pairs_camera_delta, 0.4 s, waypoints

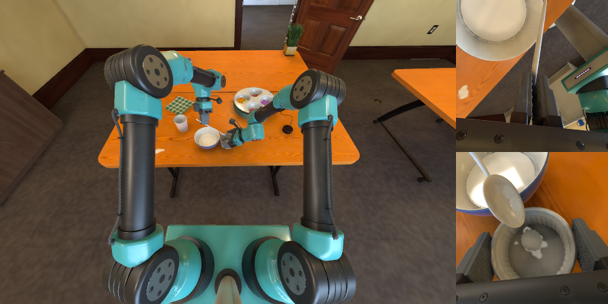R -4 -76 915, -78 12 62, 31 -78 54, 89. L -119 -154 789, 0 90 44, 53 37 -76, 6. Camera 750, 0 -57 -82

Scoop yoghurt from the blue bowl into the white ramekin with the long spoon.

R: position x=+0 y=+0 z=+0 grip=-10 | L: position x=-42 y=+3 z=+1 rotation rx=+12.8 ry=+9.4 rz=+6.4 grip=-6
